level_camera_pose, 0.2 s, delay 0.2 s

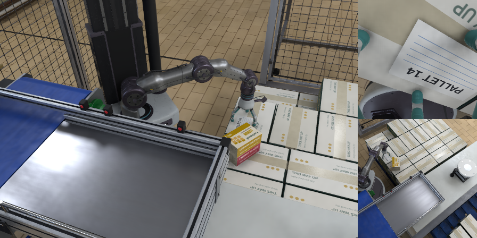R 270 1064 1201, 0 100 0, -35 0 -94, 105, tips 0 -59 123, 51 29 123, -51 30 123. Camera 1480, -3 66 75, 100 4 0
R568766550500600500465500406105t500500500i500500500m500500500

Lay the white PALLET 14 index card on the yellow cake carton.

R567766550500600500465500406077t500513500i487492500m513493500
